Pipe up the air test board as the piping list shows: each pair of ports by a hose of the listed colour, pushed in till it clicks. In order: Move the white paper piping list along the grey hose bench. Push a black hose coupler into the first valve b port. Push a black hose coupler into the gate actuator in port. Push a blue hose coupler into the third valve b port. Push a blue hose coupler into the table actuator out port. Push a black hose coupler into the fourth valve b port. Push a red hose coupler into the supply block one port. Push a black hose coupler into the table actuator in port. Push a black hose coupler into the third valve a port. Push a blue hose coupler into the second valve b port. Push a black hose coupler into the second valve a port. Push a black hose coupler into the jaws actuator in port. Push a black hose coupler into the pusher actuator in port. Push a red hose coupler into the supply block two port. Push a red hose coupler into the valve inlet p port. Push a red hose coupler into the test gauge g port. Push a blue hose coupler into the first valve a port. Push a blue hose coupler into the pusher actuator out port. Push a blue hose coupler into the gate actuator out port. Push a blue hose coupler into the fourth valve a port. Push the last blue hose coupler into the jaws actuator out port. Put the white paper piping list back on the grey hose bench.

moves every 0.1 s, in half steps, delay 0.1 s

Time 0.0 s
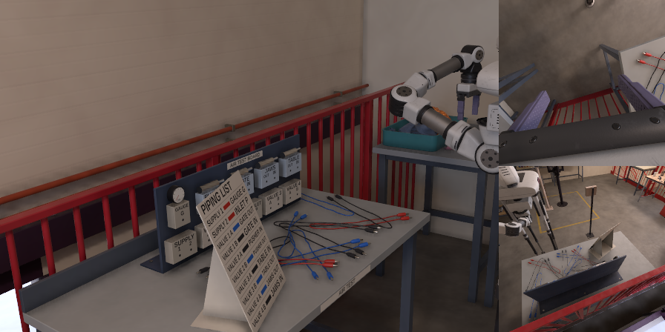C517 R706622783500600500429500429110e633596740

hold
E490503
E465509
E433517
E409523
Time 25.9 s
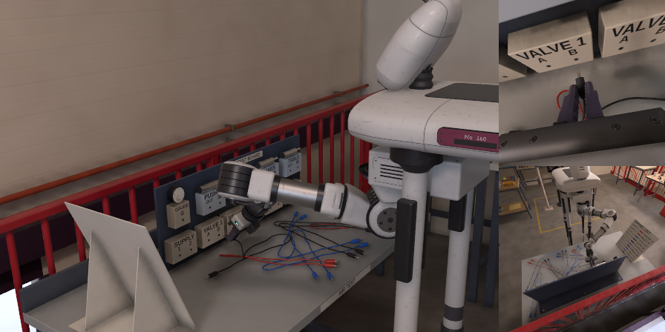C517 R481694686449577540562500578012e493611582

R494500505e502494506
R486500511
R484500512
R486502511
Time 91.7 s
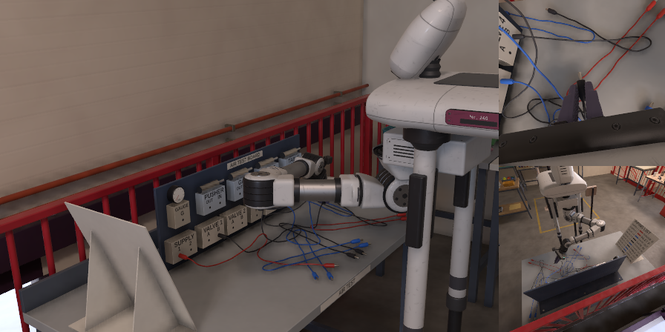C517 R562679725522577561594500466012e507626610

R437512520500430500500
R438518522500430500500
R440524525500430500500
R444530529500430500500
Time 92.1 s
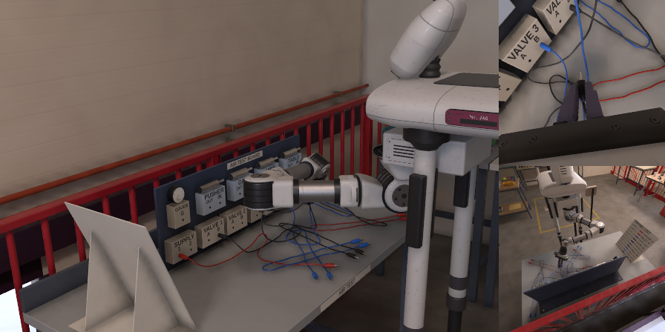C517 R548682729489577563599500517012e507630615

R448536534498430501500
R448542537498434501500
R449540538498442501500
R450536537498452501500
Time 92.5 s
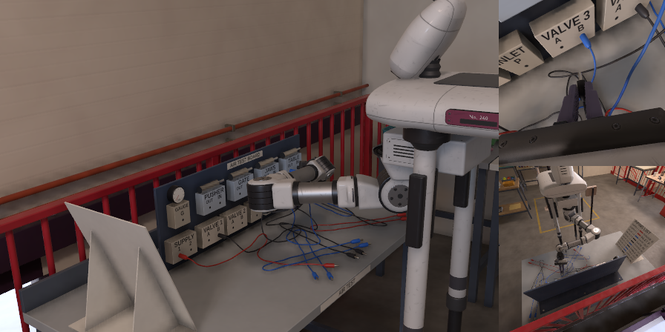C517 R536689736460577550578499563012e510638632

R457524532500472500500
R466512525
R483504514
R495502504
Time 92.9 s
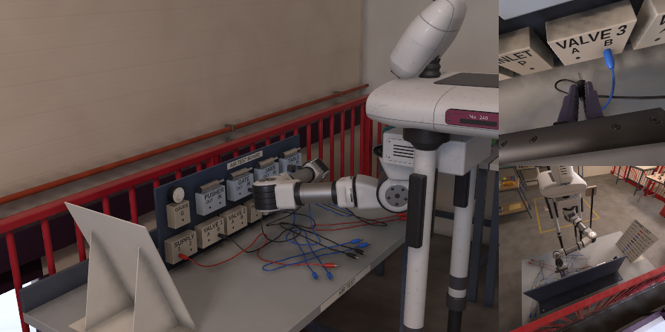C517 R526694743449576540562500579012e513641641

hold
hold
R492502509
R482502517
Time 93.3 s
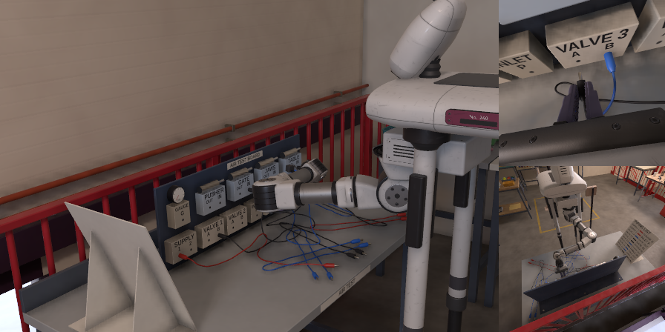C517 R525694744449576540562500579012e513642641

R480500516
R483500514
R483500514
R481500515
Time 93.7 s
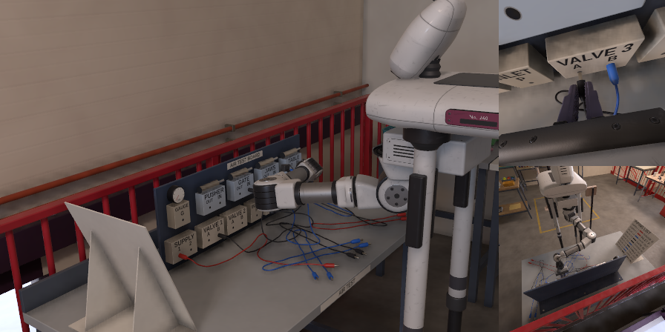C517 R521694748450577540562500579012e513641642

R473500521
R473502524
R479502519
R483502514502500503500
